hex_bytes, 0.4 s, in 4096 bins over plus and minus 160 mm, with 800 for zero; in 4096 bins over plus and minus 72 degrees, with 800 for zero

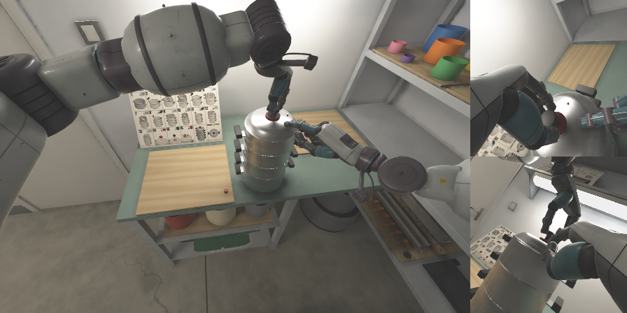R 210 413 438, -45 68 57, -42 -73 54, 0, tips 44 96 117, 40 136 150, 7 50 81. L 123 327 518, -1 100 0, -42 -1 -91, 29, tips 22 -32 153, 34 -81 155, 9 -82 154. Base. Head -8 47. Camera 683, 0 73 68, 100 0 0

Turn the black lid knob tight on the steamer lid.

800800800800800800FFF8008008008008008008008008007FF7FD803801805B8CE6580F7947E67FB8457F18028367F2800800800800800
